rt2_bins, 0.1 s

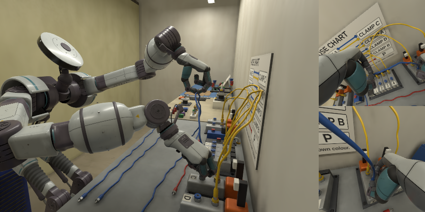R 982 -289 72, 24 34 -91, 82 -58 0, 0, tips 26 43 132, 29 70 135, 9 56 79. L 926 -92 308, 8 1 -100, -99 -8 -8, 0, tips 24 -47 134, 28 -66 136, 9 -56 78. Base. Camera 1027 -892 433, -30 93 -22, 95 32 1

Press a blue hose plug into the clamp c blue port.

0 128 128 130 128 128 128 255 128 128 128 128 128 128 128 128 128 128 128 128 128 128 128 255 128 128 128 128 128 128 128 128 128 128 128 128
